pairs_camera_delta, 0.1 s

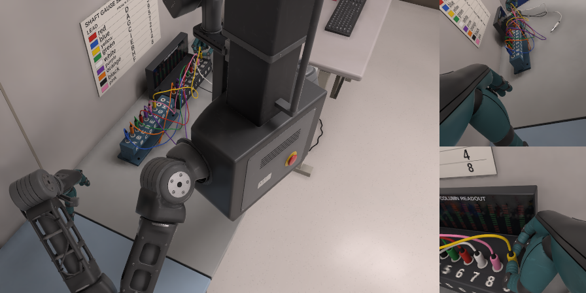R -84 -394 1744, -28 94 17, -91 -32 27, 2, tips 18 34 107, 19 57 108, 6 45 62, -10 43 56. L -382 145 1074, -3 66 75, -10 75 -66, 96, tips 15 12 123, 21 -106 124, 4 -106 125, -13 -107 122. Base. Camera 1148, 3 -65 -76

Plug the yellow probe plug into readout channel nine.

R: position x=+0 y=+2 z=+1 rotation rx=+0.1 ry=+0.0 rz=-0.1 grip=-2 thumb thumb_x=+1 thumb_y=+8 thumb_z=-4 index index_x=+1 index_y=-8 index_z=-5 middle middle_x=+0 middle_y=+0 middle_z=+0 ring ring_x=+0 ring_y=-1 ring_z=+1 | L: position x=+0 y=+0 z=+0
